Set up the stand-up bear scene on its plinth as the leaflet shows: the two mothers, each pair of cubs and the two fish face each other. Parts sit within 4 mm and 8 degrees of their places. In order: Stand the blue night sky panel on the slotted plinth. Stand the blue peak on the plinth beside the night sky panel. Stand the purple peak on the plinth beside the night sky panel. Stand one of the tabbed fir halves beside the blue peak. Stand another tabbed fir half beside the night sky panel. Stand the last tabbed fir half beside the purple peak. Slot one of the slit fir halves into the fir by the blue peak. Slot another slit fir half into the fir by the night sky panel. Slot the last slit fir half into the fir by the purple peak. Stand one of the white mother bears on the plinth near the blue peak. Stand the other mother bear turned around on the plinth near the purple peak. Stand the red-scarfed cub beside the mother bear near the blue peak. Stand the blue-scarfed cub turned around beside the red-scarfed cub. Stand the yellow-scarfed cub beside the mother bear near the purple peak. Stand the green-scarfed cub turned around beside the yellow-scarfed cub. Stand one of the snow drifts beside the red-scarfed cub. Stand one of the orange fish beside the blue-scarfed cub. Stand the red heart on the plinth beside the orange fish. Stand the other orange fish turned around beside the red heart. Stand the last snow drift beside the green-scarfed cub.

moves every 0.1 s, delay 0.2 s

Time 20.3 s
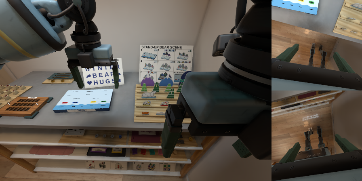C537 R528547271500600501600500500110e595524290 L468552324500600500600500501110e406526290 E500537

hold
R500497500e501495498 L500496500
R500489499501500500500e504484494 L500487499501500500500e504500502
R500479498e505473490 L500478498e506496502
R500475498501500500500e503470489 L500474499e507487498
R500475499e504472490 L500474500e505479496
R500479501e504476491 L501480500e503480495
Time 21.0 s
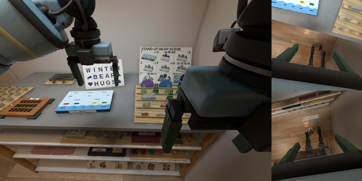C537 R528545272500600502600500500110e596522290 L468550326500600501600500501110e408530293 E500537

R500487502499500500500e504484493 L500490501e502486495
R500496502498500500500e504492495 L500499502499500500500e501492496
R500501502 L500503502
hold
hold
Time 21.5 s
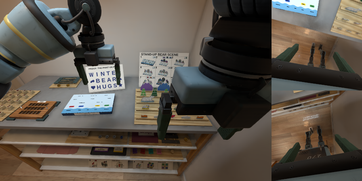C537 R528550279500600500600500500110e598523292 L468555333500600500600500501110e410533297 E500536

hold
hold
B502501505
R500500500 B505502514
B509503525
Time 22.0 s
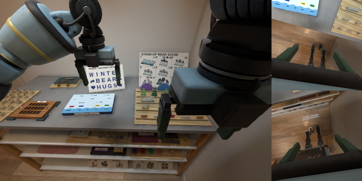C537 R528549279500600500600500500110e598523292 L468555333500600500600500501110e410533297 E500537

B513504536
B517506546
B520508555
B522509562
B524509568
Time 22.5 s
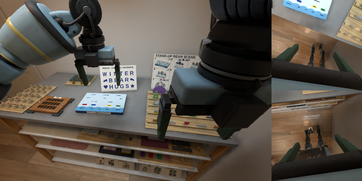C537 R528550279500600501600500500110e600523289 L468555332500600500600500501110e411533298 E500537

B525510572
B527511576
B527511577
B528511578
B527511577
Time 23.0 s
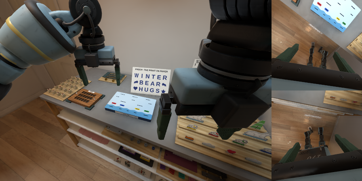C537 R528550279500600500600500500110e601523287 L468555332500600500600500501110e412533298 E500537

B526511574
B524510569
B522508562
B520507555
B517506546
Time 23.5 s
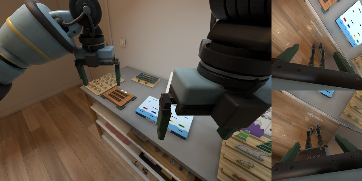C537 R528549279500600500600500500110e601523288 L468555332500600500600500501110e412533297 E500537

B513505537
B509504527
B506502517
hold
hold
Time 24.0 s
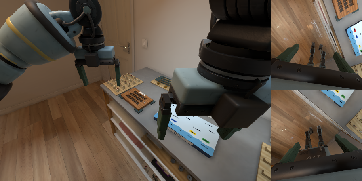C537 R528550279500600500600500500110e598523291 L468555332500600500600500501110e410533296 E500537

hold
hold
hold
hold
hold
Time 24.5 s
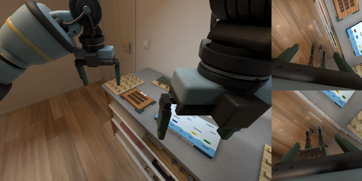C537 R528549279500600500600500500110e598523292 L468555332500600500600500501110e409533297 E500537

hold
hold
E491500
E469499
E437497
E405496
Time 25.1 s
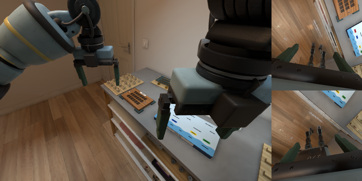C537 R527549280500600500600500502110e597523294 L466555332500600500600500503110e408533295 E499537

E378495
E362495
E358494
E367495
E388495
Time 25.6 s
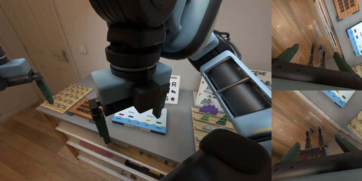C536 R495550285500600500583500556110e546523335 L415555296500600500582500557110e387534233 E466535

E419497
hold
hold
hold
hold
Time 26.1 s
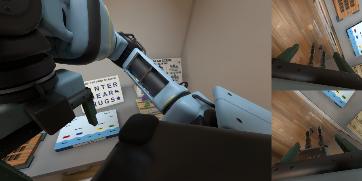C534 R469550275500600500546500589110e490524344 L394556247500600500545500589110e399534178 E437534

hold
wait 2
R505505507500500500460e510501508
R511511515500501500460e519504515
R515516523500502500460e525512521
R518519530500503499460e531519525
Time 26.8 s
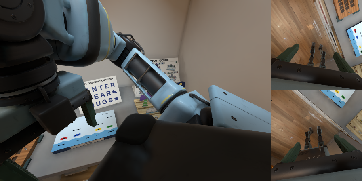C534 R469552277499600500545500590098e490524345 L393556245500600500544500590110e400534177 E437534

R519519539500505500460
R521522546500507500460
R521521552500509500472
R521520555500511500500
R520518557500513500500
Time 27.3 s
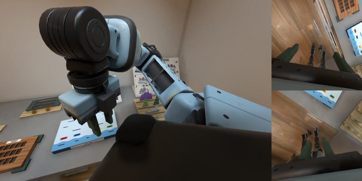C534 R480562297500600500553500585026e511534359 L394555245500600500544500590110e400534177 E437534

R518516557500515500500
R517515558500516500500
R517513559501517500500
R518512560501518500500
R519511559500520500500
